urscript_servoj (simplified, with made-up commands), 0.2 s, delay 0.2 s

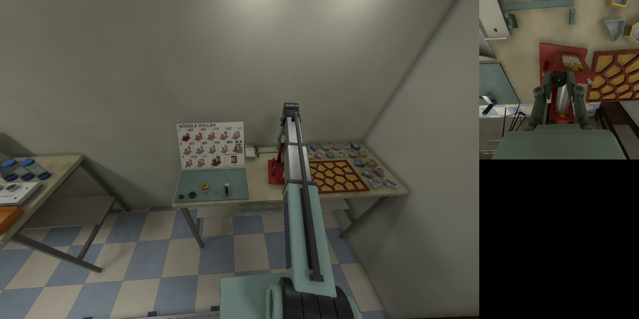R joints 11 98 157 157 0 -98 170, 801 -150 172, 0 0 -100, -2 -100 0, 25. Torso joints 605. Base. Camera 37 165 791, 72 -5 -69, -6 -100 0
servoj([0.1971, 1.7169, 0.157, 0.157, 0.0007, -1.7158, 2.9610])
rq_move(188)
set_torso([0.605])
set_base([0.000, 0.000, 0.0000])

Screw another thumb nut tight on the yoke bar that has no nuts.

servoj([0.1978, 1.7183, 0.157, 0.157, 0.0005, -1.7174, 2.9602])
rq_move(153)
